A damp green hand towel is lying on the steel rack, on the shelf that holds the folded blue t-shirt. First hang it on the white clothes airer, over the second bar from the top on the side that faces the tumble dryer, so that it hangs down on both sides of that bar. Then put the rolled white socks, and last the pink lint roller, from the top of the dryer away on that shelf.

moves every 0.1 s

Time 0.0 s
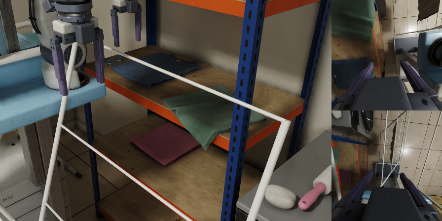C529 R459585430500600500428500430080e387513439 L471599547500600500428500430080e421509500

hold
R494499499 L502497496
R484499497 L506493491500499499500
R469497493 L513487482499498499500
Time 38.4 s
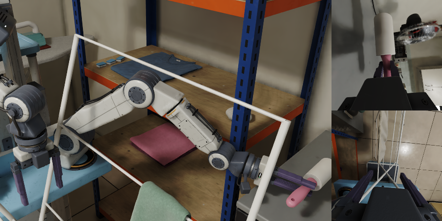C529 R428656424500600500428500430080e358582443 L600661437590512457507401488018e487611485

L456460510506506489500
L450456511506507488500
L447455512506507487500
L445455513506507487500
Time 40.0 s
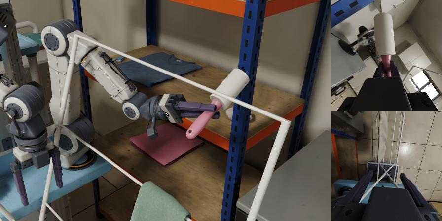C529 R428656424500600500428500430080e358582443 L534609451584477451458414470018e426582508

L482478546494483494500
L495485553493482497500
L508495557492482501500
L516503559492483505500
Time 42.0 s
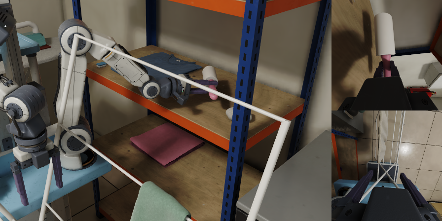C529 R428656424500600500428500430080e358582443 L549640551593515534516401500018e438583510

L505532523
L505524512
L503515505
L502508502500499500514
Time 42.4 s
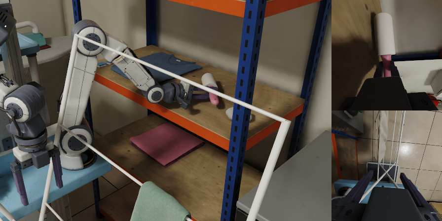C529 R428656424500600500428500430080e358582443 L551650556591518537519402502018e446584514

hold
L500502500
hold
hold
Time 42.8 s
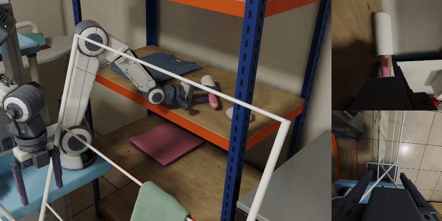C529 R428656424500600500428500430080e358582443 L551651557591518537519402503032e447584514

hold
hold
L492500497
L484499493
L474496489
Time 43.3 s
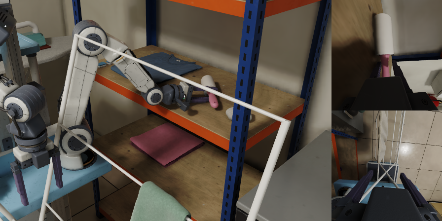C529 R428656424500600500428500430080e358582443 L549651556591518537519402503032e446584514

L469490487
L471477487
L476465490
L483463493
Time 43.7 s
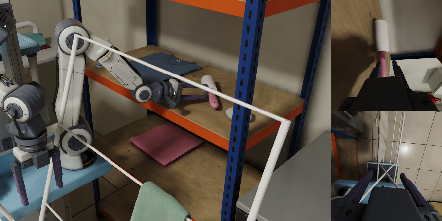C529 R428656424500600500428500430080e358582443 L540645552591518537519402503032e433582508

L488469495
L493481497
hold
hold
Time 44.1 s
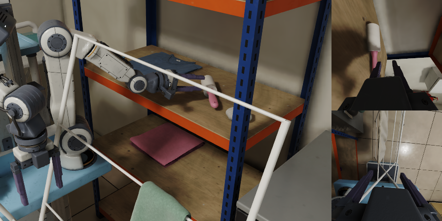C529 R428656424500600500428500430080e358582443 L537637551591518537519402503032e424582505

hold
hold
L500494500501500498506
L500487500502500495518
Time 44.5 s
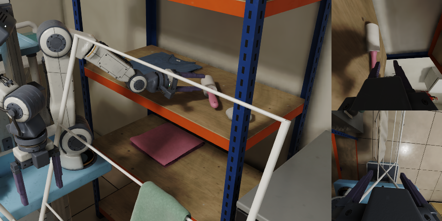C529 R428656424500600500428500430080e358582443 L537636551591517537518402502050e423582505

L500477500504500491500
L500469500506500487514
L500462500507500484500
L499458500507500482511
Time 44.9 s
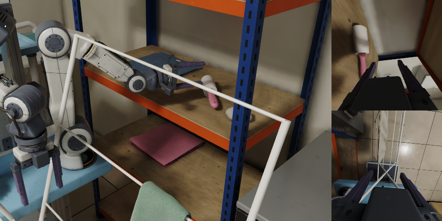C529 R428656424500600500428500430080e358582443 L537626551593502538503400496075e422582504

L499458500507500482500
L498461500507500483505
L499468500506500487500
L499477499504500490500
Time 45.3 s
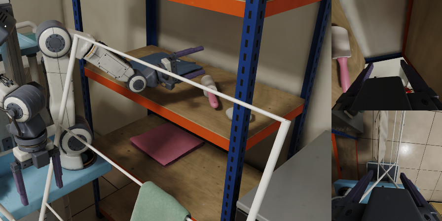C529 R428656424500600500428500430080e358582443 L536613551591483537486402489080e423582504

L500486500503500494500
hold
L500497500
hold
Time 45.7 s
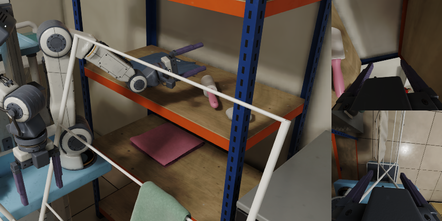C529 R428656424500600500428500430080e358582443 L536611551590479537482402487080e423582505

hold
hold
hold
hold
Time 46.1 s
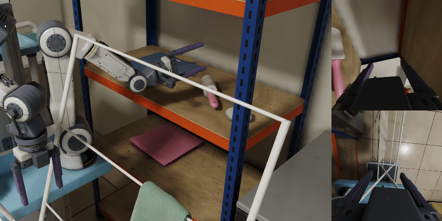C529 R428656424500600500428500430080e358582443 L536611551590479537482402487080e423582505

hold
hold
hold
hold
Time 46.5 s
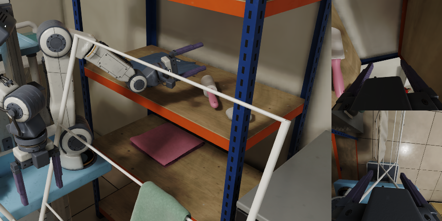C529 R428656424500600500428500430080e358582443 L536611551590479537482402487080e423582505

done
